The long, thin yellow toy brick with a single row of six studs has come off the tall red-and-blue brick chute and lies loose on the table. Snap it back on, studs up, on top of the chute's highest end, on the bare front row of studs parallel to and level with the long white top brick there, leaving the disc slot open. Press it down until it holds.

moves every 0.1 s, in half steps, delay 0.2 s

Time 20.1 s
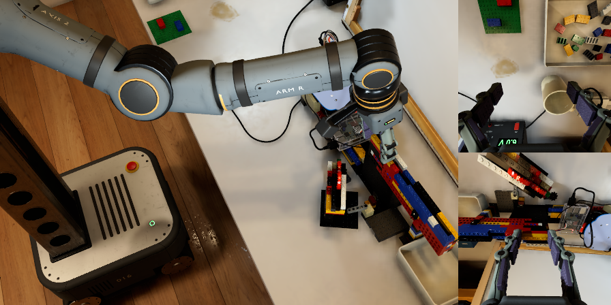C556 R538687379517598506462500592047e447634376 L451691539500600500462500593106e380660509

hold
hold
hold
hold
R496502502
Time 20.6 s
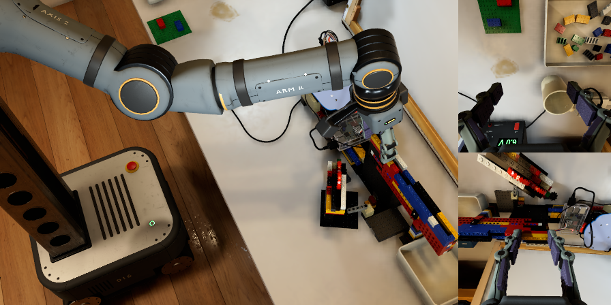C556 R538687379517598506462500592047e447634377 L451691539500600500462500593106e380660509

hold
R496504502
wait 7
R496508502
R496512502
R496514502
R496516502
R496518502
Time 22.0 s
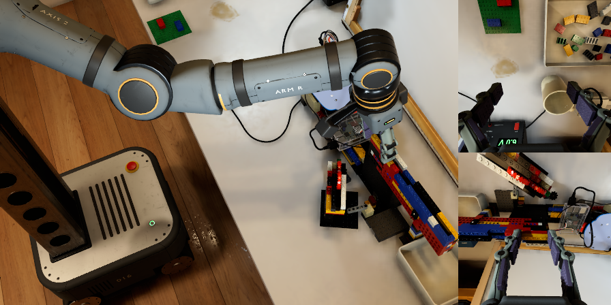C556 R538687379517598506462501592047e447634377 L451691539500600500462500593106e380660509

hold
hold
R496520500
hold
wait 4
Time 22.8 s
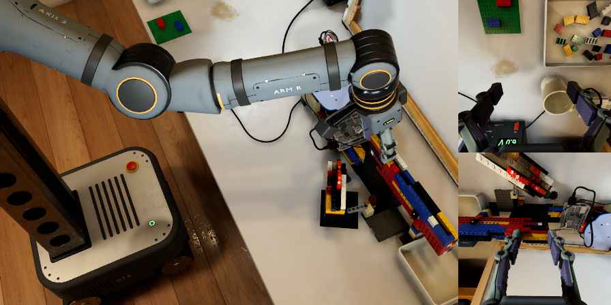C556 R538687379518598507462501592047e447634377 L451691539500600500462500593106e380660509

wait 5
R496522500
R496526500
R496530500
R496532500
hold
R494534500
hold
R494534500
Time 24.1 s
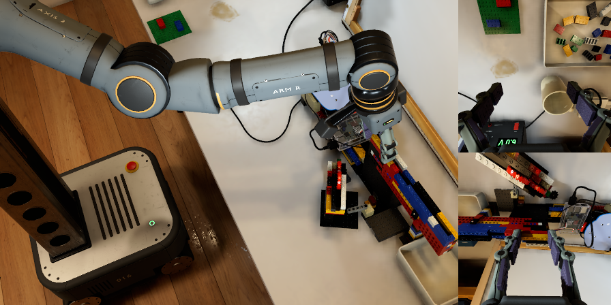C556 R538687379518598507462501592047e447634377 L451691539500600500462500593106e380660509

hold
R494536500
hold
hold
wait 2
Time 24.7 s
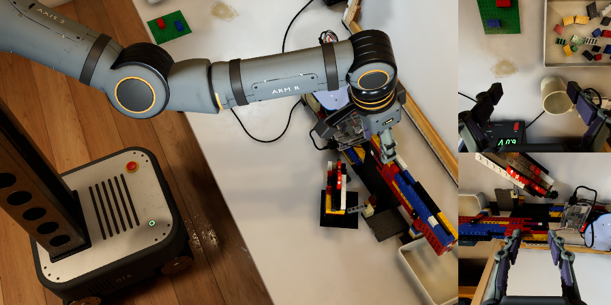C556 R538687379519598506462502592047e447635377 L451691539500600500462500593106e380660509

hold
hold
hold
hold
R494538500
hold
R494536500
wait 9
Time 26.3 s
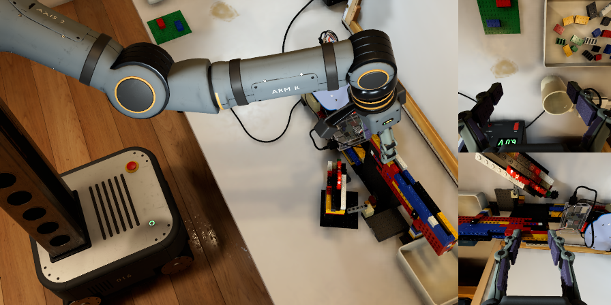C556 R538687379519598506462502592047e447635377 L451691539500600500462500593106e380660510

hold
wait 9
R498518498500500504500
R494528498500500506500
R492530500
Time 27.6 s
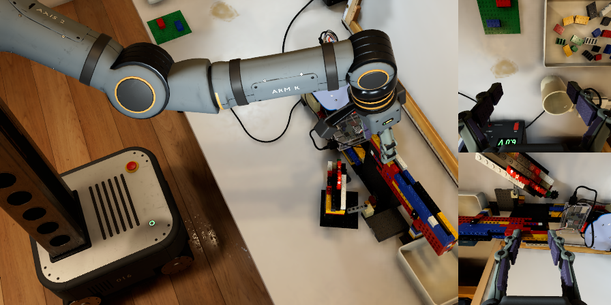C556 R538687379519598506462502592047e447635377 L451691539500600500462500593106e380660510

R492532500
hold
hold
hold
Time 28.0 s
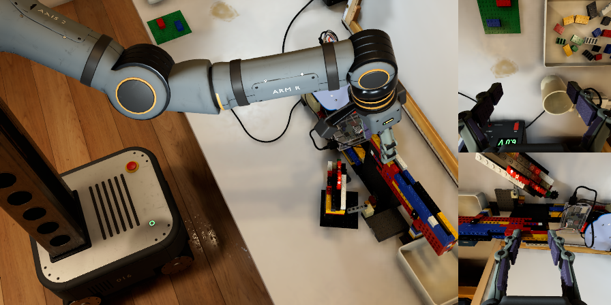C556 R538687379519598506462502592047e446635377 L451691539500600500462500593106e380660510

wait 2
R494530500
R494528498
R494526498
R494524498
R494522500
R494520500
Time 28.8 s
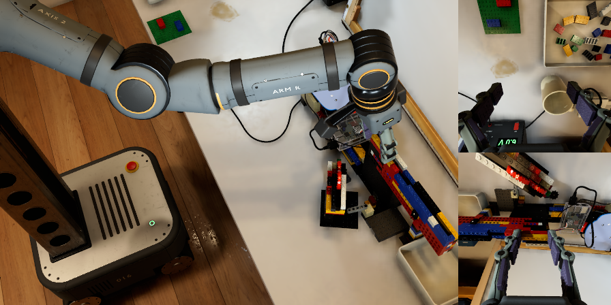C556 R538687379519598506462502592047e446635377 L451691539500600500462500593106e380660509

R494518500
R494516500
R494514500
hold
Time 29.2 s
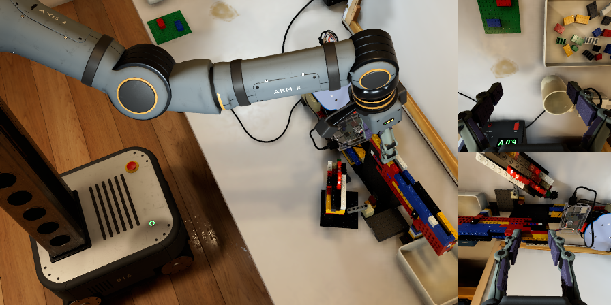C556 R538687379518598506462501592047e446635377 L451691539500600500462500593106e380660509

hold
R494512500
R494510500
R494508502
R494504502
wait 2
R494504502502500502500
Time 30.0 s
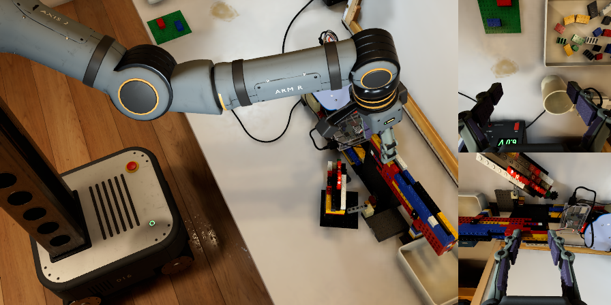C556 R538687379517598506462501592047e446635377 L451691539500600500462500593106e380660509

hold
hold
hold
hold
R494502502
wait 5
R494500500
R494496500
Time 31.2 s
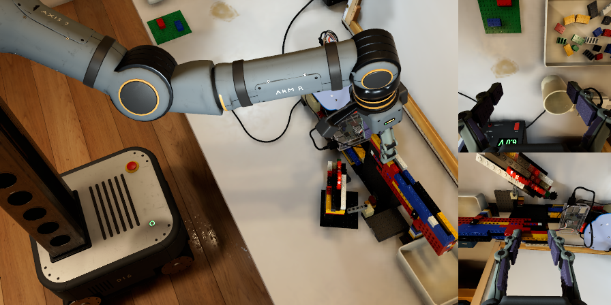C556 R538687379517598507462500592047e446635376 L451691539500600500462500593106e380660509

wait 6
R498496502
R498494502
R498492502
hold
R498492500
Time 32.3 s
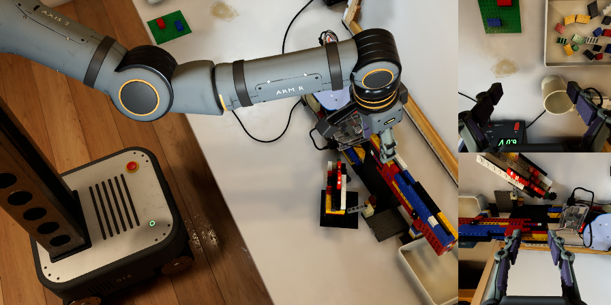C556 R537687379516598507462500593047e446635376 L451691538500600500462500593106e379660509

R498492500
hold
hold
hold
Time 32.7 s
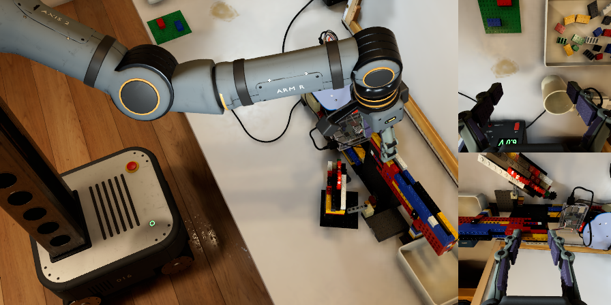C556 R538686379516598507462500592047e447634376 L451691538500600500462500593106e379660509

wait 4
R494496500
R494496500500500498500
R494494500
R494494500500500496500
R496494500
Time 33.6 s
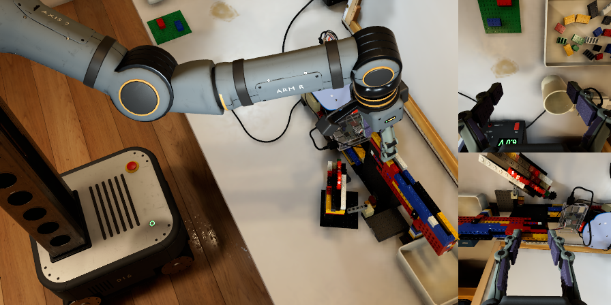C556 R538685379517598507462500592047e446634376 L451692539500600500462500593106e379660509

R496494500
hold
hold
hold
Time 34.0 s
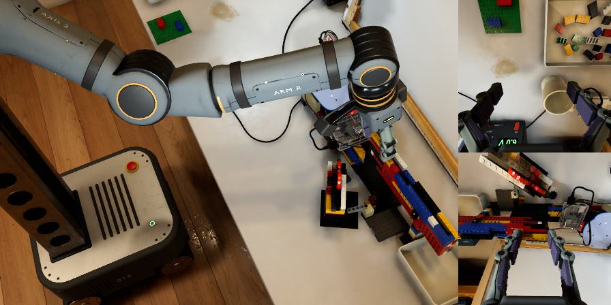C556 R537685379518598507462501592047e446635375 L451691538500600500462500593106e379660509

hold
R496498500
R498500502
R498502500
hold
R498500500
hold
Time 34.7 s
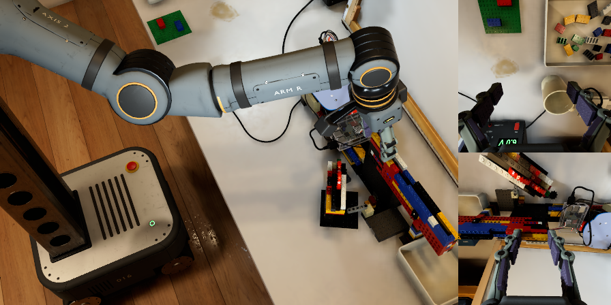C556 R538685379518598507462501592047e446635375 L451691539500600500462500593106e379660509

R496498500
R496498500
R496500500
hold
R498502500
hold
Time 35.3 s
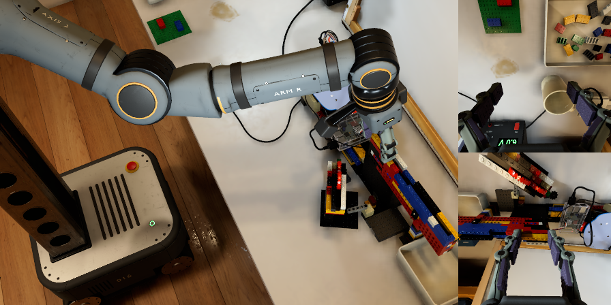C556 R538686378518598507462501592047e446635375 L451691539500600500462500593106e379660509

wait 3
R496498502
hold
R496500502
hold
hold
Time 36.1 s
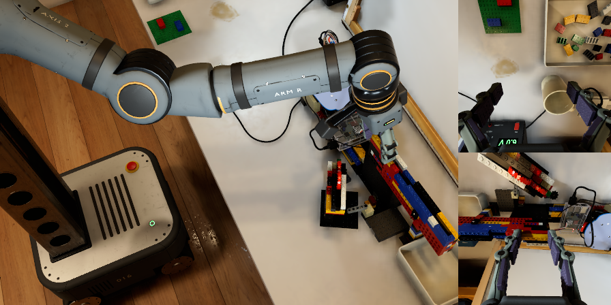C556 R538687378518598507462501592047e446635376 L451691538500600500462500593106e379660509

R496498502
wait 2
R496500502
R496502502
hold
R496504500
hold
R496504500500500500500
R496506500
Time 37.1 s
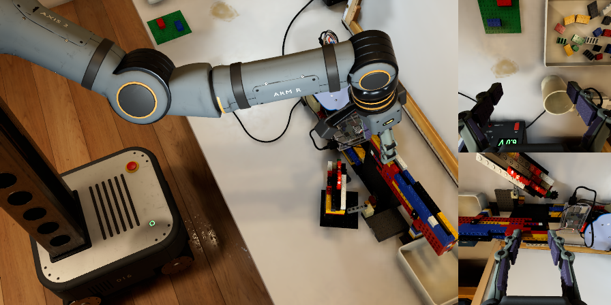C556 R538687379519598507462501592047e446636376 L451691539500600500462500593106e379660509

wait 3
R496506502
hold
R498506500
R500506498
R498504498
hold
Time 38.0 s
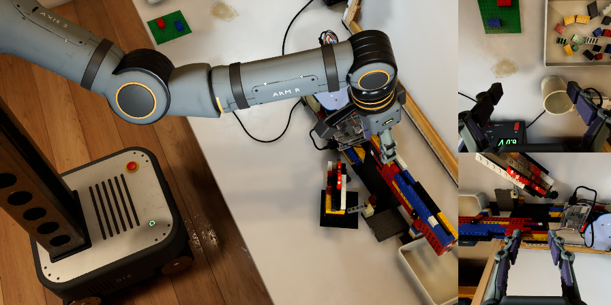C556 R538687379519598506462501592047e446636376 L451691539500600500462500593106e380660509

R496506496
hold
R494506496
R492506498
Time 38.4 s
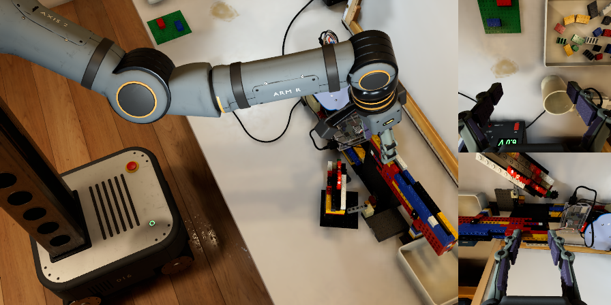C556 R538687379519598507462501592047e446635376 L451692539500600500462500593106e380660509

hold
hold
R492506500
R492506502
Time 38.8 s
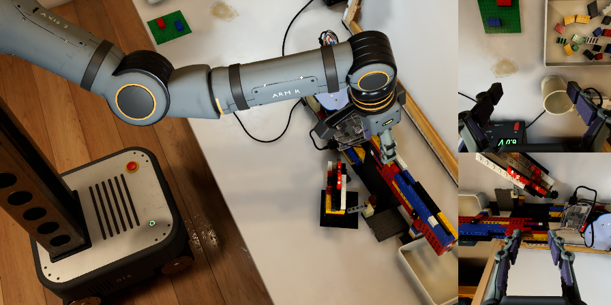C556 R538687379519598507462501592047e445636375 L451692539500600500462500593106e380660509

hold
R496506504
hold
R498506504
R500506504
R502506502
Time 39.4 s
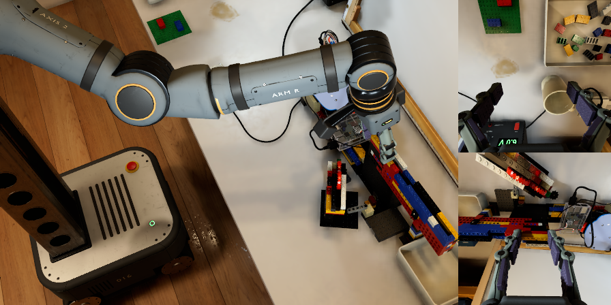C556 R538687379519598506462501593047e445636375 L451691538500600500462500593106e380660509

hold
R504506500
hold
R500506498
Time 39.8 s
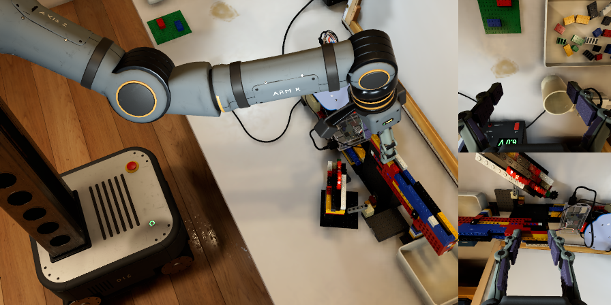C556 R538687379519598506462501592047e446635376 L451691539500600500462500593106e380660509

R498506496
R496506494
R494506492
R492506492
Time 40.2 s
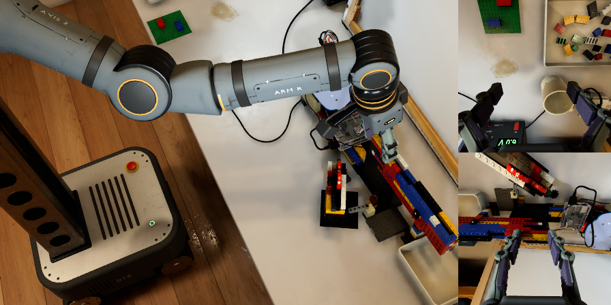C556 R538687379519598506462501592047e446635376 L451691539500600500462500593106e380660509

R490506492
R488506494
R488506494
R488506494
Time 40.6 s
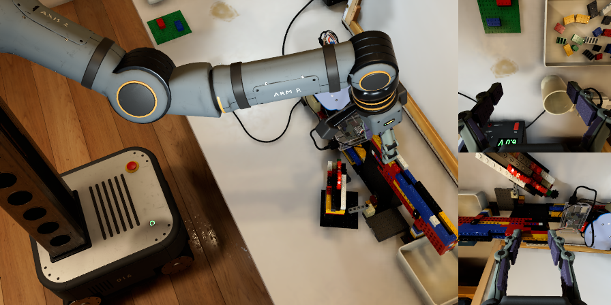C556 R538687379519598507462501592047e446635375 L451692539500600500462500593106e380660509

R490506498
R492506502
R494508504
R496506506
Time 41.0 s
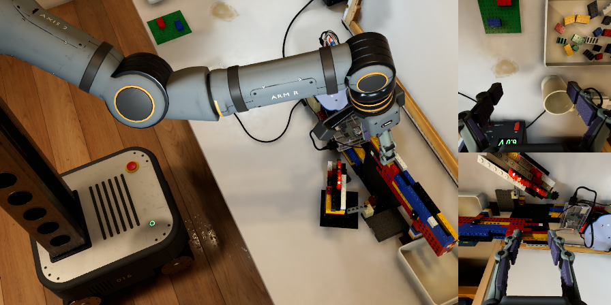C556 R537687378519598507462501592047e445636374 L451691539500600500462500593106e380660509

R498506508
R498506508
R500506510
R502506510
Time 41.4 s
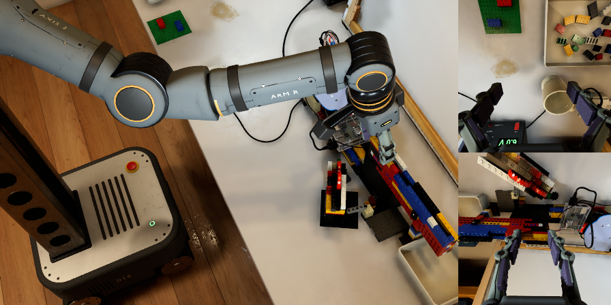C556 R537687378519598506462502593047e445636375 L451691538500600500462500593106e380660509

R504506510
R504506506
R502506502
R500506498
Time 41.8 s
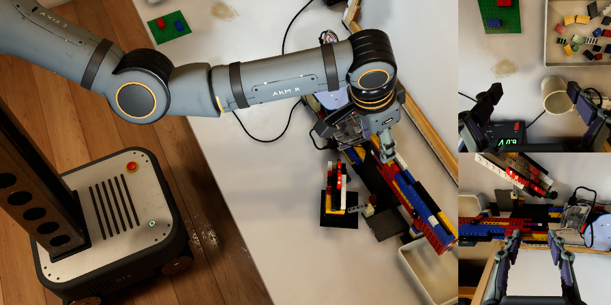C556 R538687379519598506462501593047e446636376 L451691539500600500462500593106e380660509

R498506496
R496506494
hold
R494506492
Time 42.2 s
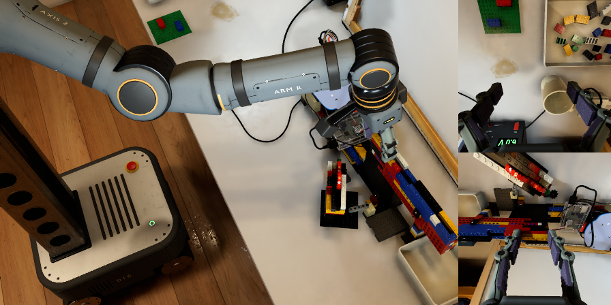C556 R538687379519598506462501592047e446635377 L451691539500600500462500593106e380660509

hold
hold
R494506492498504502500
R492506492
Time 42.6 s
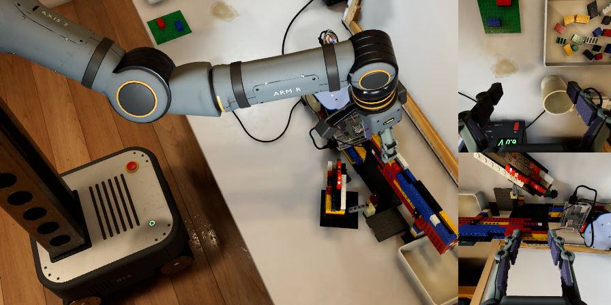C556 R538687379519598507462501592047e446635376 L451692539500600500462500593106e380660509

R492506492500500502500
R494506494500494502500
R494506496
R494506498498500502500
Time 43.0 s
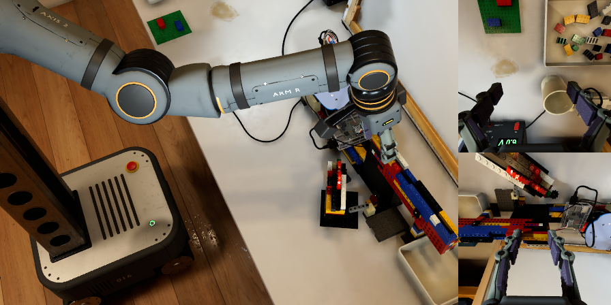C556 R538687379519598506463501593047e445636375 L451692539500600500462500593106e380660509

R496506498498506502500
R496506500
R496506500500502502500
R496508502500496500500
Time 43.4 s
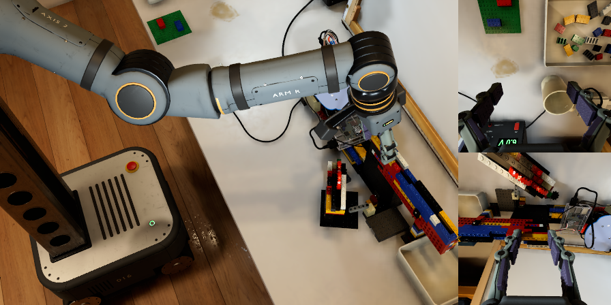C556 R538687378519598506461501592047e445636375 L451691539500600500462500593106e380660509

R498506502
R498506500500498500500
R498506502500504502500
R498506502500506502500
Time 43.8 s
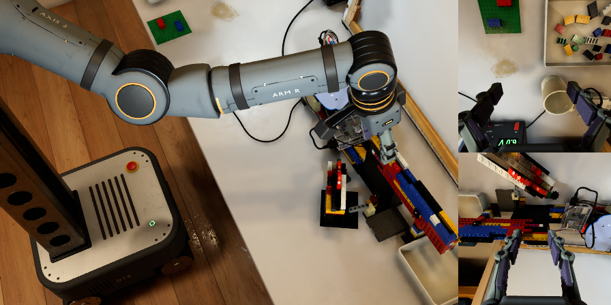C556 R538687378519598506461502592047e445636375 L451691539500600500462500593106e380660509

R498506502500502502500
R498506502500496500500
R496506502500494500500
hold
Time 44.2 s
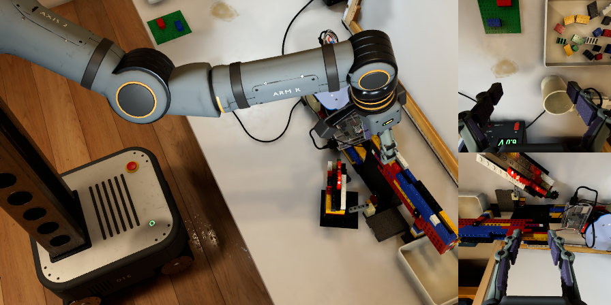C556 R538687378519598506463501593047e446635376 L451691539500600500462500593106e380660509

R494506500500502502500
R494506502500506502500
R494506504
R494506504500498502500
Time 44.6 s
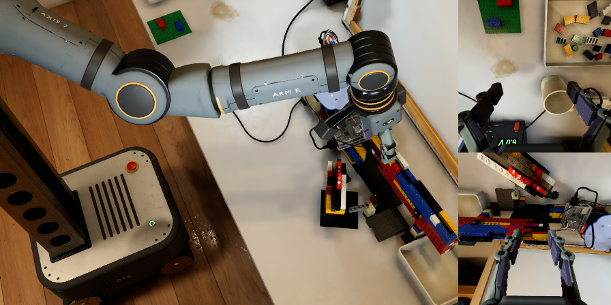C556 R538687379519598506461502592047e446636376 L451691539500600500462500593106e380660509

R494506502500494502500
R496506502
R496506504500500502500
R496506504500506500500
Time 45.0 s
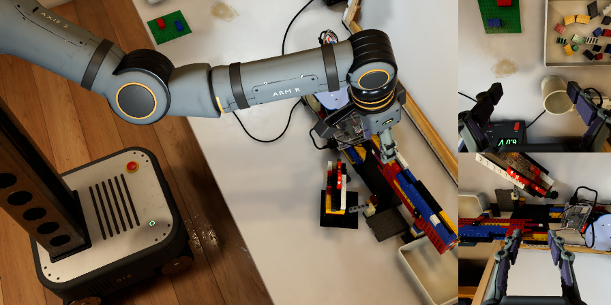C556 R538687379519598506462502592047e445636376 L451691539500600500462500593106e380660509

R498506502
R498506500502500500500
R500506500500494502500
hold
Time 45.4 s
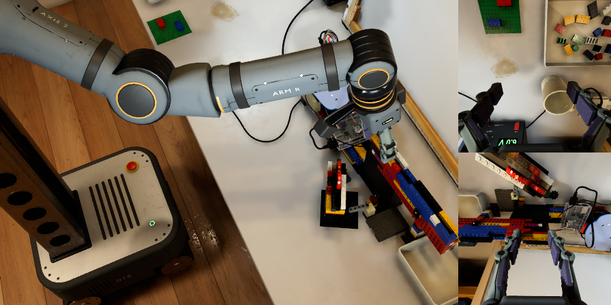C556 R538687379519598506463502593047e445636376 L451691539500600500462500593106e380660509

R500506496500498502500
R498506496500506500500
hold
R496506494500502500500
